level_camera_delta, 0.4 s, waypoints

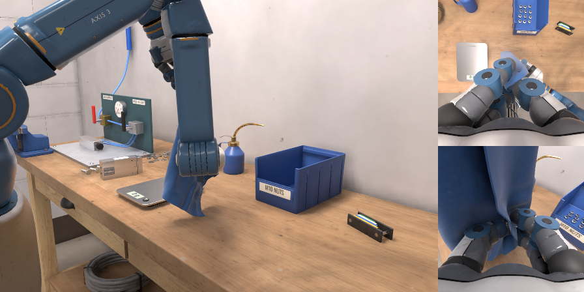R -43 230 840, -3 29 96, 100 0 3, 0, tips 0 -7 111, 16 7 113, -16 7 113. L -78 39 843, 40 87 30, 72 -9 -69, 0, tips 0 1 114, 22 -2 117, -22 0 115. Camera 385, 0 23 97, 100 0 0

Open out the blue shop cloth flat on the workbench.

R572471468474491476500t500504497i499496497m500497498 L511501530543532510501t500487490i493511493m507507496
